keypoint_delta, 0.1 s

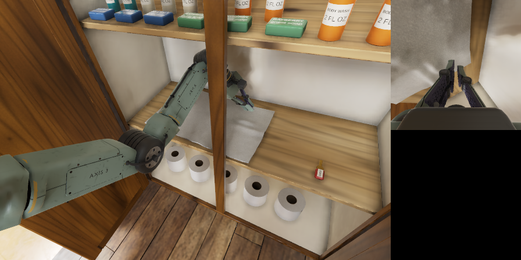R 154 506 611, 60 80 -5, 63 -43 65, 6. Camera 563, -7 71 70, 99 10 0

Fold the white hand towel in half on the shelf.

R515517500502501508505495514
